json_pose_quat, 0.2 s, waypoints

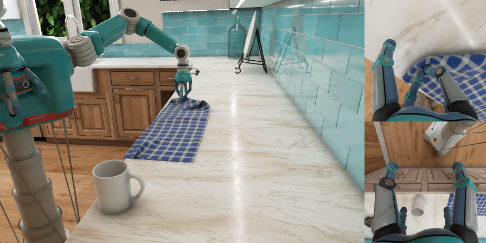R 418 1 233, 0 0 -100, 0 100 0, 126, tips 0 -73 123, 72 0 123, 0 72 123, -72 0 123. L 82 731 38, -1 0 -100, 71 70 0, 0, tips 0 5 124, 76 0 122, 0 -8 124, -85 0 118. Camera 1141 -23 401, -77 53 -36, 58 81 -3
{"right": {"position": [0.418, 0.001, 0.233], "rotation": [0.001, 0.000, -1.000, 0.000], "gripper": 0.126, "thumb": [0.000, -0.073, 0.123], "index": [0.072, 0.000, 0.123], "middle": [0.000, 0.072, 0.123], "ring": [-0.072, 0.000, 0.123]}, "left": {"position": [0.082, 0.731, 0.038], "rotation": [0.002, -0.387, -0.922, 0.002], "gripper": 0.000, "thumb": [0.000, 0.005, 0.124], "index": [0.076, 0.000, 0.122], "middle": [0.000, -0.008, 0.124], "ring": [-0.085, 0.000, 0.118]}}

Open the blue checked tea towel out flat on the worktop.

{"left": {"position": [0.071, 0.741, 0.030], "rotation": [0.003, -0.387, -0.922, 0.001], "thumb": [0.000, -0.020, 0.105], "middle": [0.000, 0.026, 0.096]}}
